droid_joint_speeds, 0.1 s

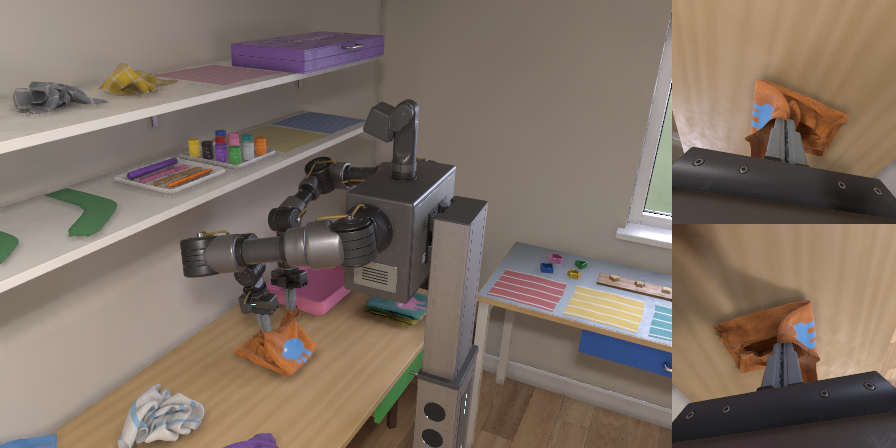R joints 83 10 -111 100 -61 -2 90, 421 -38 148, -14 14 -98, -99 1 14, 2. L joints 80 21 -106 106 -66 -5 82, 421 111 147, -14 -14 -98, 99 -1 -14, 2. Torso joints 845. Base. Camera -464 1447 1152, 41 -83 -38, -89 -45 2

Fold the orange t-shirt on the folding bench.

[-0.01, -0.01, -0.01, -0.07, 0.01, 0.04, -0.05, 0.99, -0.01, -0.01, 0.00, -0.07, 0.01, 0.03, -0.05, 0.98, 0.000, 0.000, 0.000, 0.00]
